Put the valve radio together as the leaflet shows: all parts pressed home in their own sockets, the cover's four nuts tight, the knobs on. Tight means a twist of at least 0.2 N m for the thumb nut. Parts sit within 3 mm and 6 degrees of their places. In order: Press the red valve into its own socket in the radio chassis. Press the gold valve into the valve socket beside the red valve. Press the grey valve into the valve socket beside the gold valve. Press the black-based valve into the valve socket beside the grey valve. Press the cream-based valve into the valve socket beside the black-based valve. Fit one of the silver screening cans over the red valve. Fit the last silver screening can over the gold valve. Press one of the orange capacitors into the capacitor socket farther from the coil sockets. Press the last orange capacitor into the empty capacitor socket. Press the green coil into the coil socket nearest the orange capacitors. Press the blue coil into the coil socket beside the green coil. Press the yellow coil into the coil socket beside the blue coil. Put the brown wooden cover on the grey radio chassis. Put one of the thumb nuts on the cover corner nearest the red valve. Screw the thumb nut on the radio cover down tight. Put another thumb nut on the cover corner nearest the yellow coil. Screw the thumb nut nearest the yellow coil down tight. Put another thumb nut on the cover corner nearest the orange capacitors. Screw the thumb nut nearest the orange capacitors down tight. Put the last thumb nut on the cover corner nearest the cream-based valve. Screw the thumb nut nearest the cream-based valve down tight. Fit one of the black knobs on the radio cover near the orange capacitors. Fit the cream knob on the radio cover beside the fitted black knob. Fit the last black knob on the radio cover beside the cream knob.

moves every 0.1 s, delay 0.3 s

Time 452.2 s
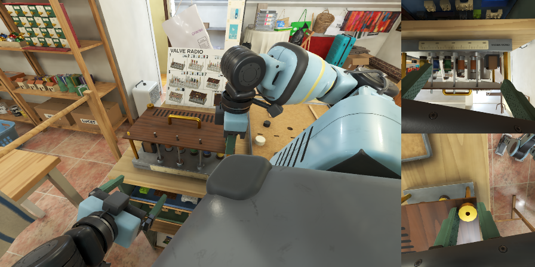C540 R525581332499600501489501401026e600545341 L469593308521545587408480533110e405559204 E445540

R500500500500500500497
hold
hold
R500500500500500500497
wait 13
R500500500500503500500
R500500500500509500500
R500500500500514500500
R500500500500516500500
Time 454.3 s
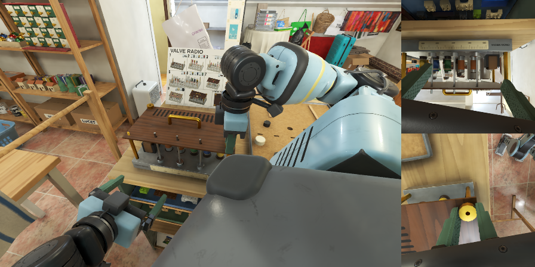C540 R525581332499600501489501401025e600545341 L469593308521545587408480533110e405559204 E445540

R500500500500516500500
R500500500499516500500
R500500500499516500500
R500500500500515500500
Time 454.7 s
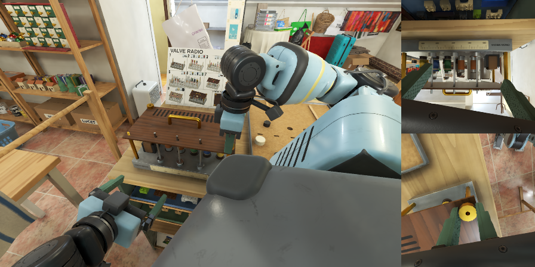C540 R525581332500600501469501405025e600545341 L469593308521545587408480533110e405559204 E445540

R500500500500515500500
R500500499500516500500
R500500499500516500500
R500500499500515500500
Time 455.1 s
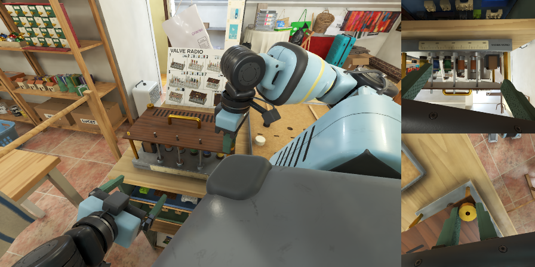C540 R525581332500600501448500414025e599545341 L469593308521545587408480533110e405559204 E445540

R500500500500515500500
R500500500500515500500
R500500500500516500500
R500500500500516500500
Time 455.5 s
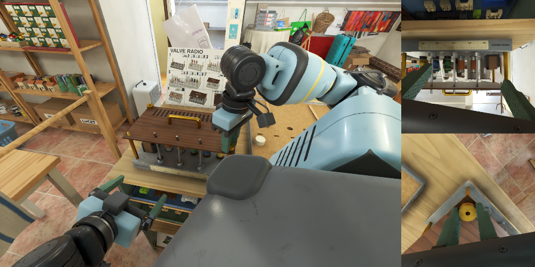C540 R525581332500600501430500429025e599545341 L469593308521545587408480533110e405559204 E445540

R500500500500515500500
R500500500500515500500
R500500499500512500500
R500500499500506500500
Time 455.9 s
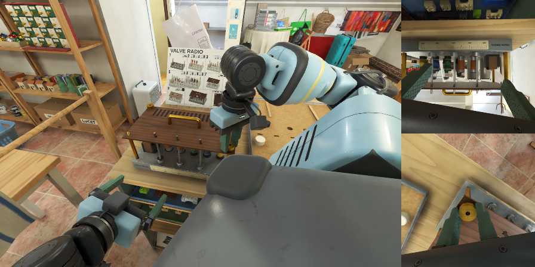C540 R525581332500600501415500447025e599545341 L469593308521545587408480533110e405559204 E445540

hold
hold
R500500500499508500500
R500500500499522500500
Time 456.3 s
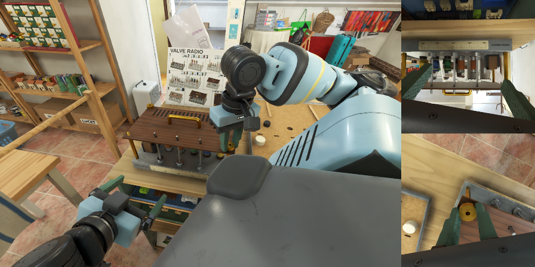C540 R525581332500600501409500459025e600545341 L469593308521545587408480533110e405559204 E445540

R500500500500532500500
R500500500500536500500
R501500500500537500500
R501500499500537500500
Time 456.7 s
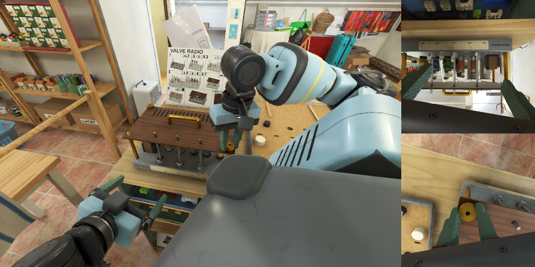C540 R525581332500600500402500479025e600545341 L469593308521545587408480533110e405559204 E445540

R500500499500536500500
R500500499500536500500
R500500500500537500500
R500500500500529500500
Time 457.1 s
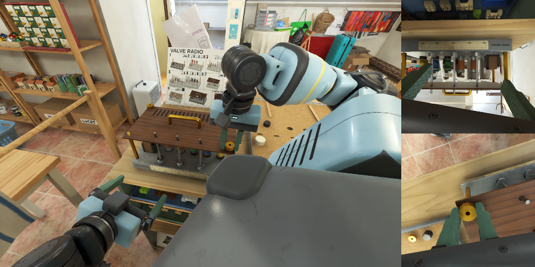C540 R525581332500600500406500533025e600546340 L469593308521545587408480533110e405559204 E445540

R500500500500514501500
hold
hold
R500500500500500500514
